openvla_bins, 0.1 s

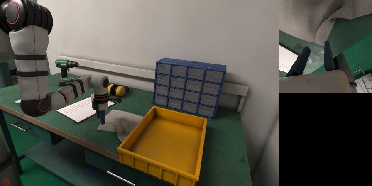R -186 142 812, -3 92 39, 53 34 -77, 52. Camera 1329, 4 -92 -39

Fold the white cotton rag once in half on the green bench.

128 133 131 128 126 127 138
